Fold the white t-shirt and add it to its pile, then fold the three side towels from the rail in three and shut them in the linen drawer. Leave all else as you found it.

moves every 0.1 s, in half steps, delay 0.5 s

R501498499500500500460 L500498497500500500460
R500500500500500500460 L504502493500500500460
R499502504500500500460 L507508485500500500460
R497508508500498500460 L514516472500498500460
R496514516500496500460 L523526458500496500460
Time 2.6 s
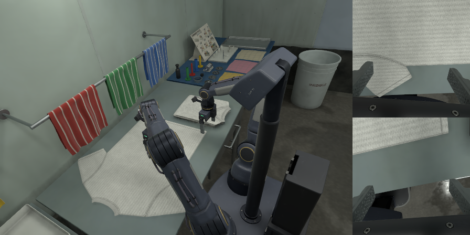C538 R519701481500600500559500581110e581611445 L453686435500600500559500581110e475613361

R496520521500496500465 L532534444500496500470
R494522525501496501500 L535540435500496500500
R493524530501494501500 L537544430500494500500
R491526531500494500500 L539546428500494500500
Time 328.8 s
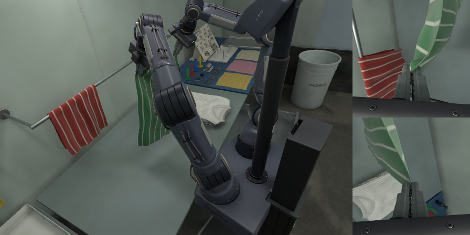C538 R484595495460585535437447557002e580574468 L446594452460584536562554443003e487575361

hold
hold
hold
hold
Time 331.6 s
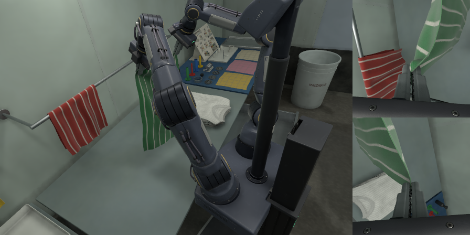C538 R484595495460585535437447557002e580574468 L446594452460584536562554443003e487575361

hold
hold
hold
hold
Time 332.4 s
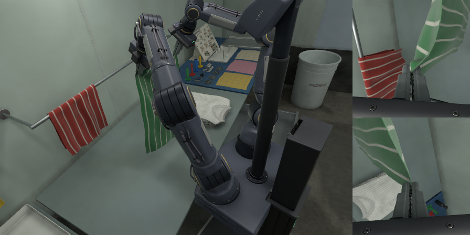C538 R484595495460585535437447557002e580574468 L446594452460584536562554443003e487575361

L501500499
R496500504 L496500504
R489502511 L487500510
R476504521501500501500 L474504522
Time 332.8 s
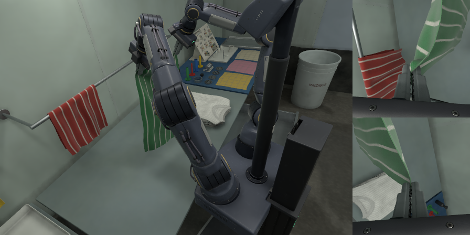C538 R484595495460585535437447557002e580574468 L446594452460584536562554443003e487575361

R467506529 L466508534501498501500
R457510539503500503500 L457510542
R451512545 L450510546
R447510546503500503500 L447512549503500503500
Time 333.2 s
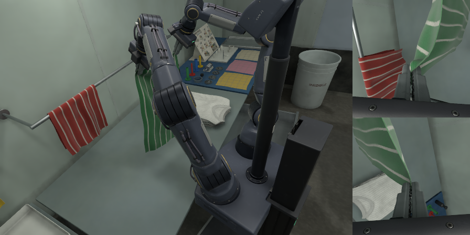C538 R484595496460585535437447557002e579574468 L446595453460584536562554443003e487575361

R444510549503498503500 L446514548
R446512550503498503500 L446514548503500503500
R447514549503500503500 L447514546503500503500
R451516545503500503500 L450516543
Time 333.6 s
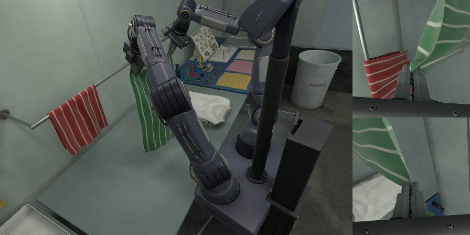C538 R476597503460584536438446557002e573575470 L437596461460584536563554444003e484575369

R457518542503500503500 L454518539503500503500
R461520535503500503500 L459520535503500503500
R463520531503500503500 L464520532
R464522529503500503500 L469524531503500503500
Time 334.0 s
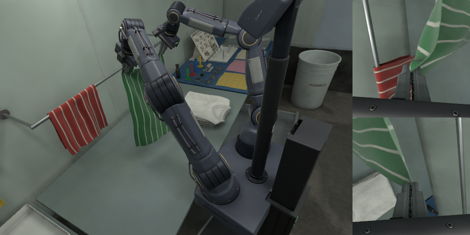C538 R464599514458583537438444555002e561577473 L426600471459583537562556445003e479578380

R467526527503500503500 L470526529
R470526527503500503500 L470524527501500504500
R470526527503500503500 L470524527501500504500
R469526528503500503500 L469526528503500503500
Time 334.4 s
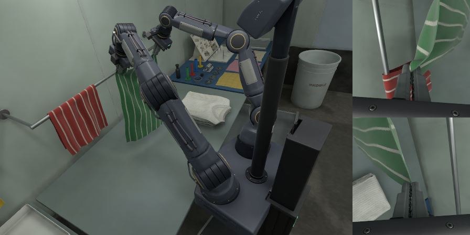C538 R456603522457582538439443555002e551581476 L417603479458582538561557445003e474582389

R470524527 L469526528
R471522525503500503500 L471524525503500503500
R474522520 L479524521
R484522513 L484522513
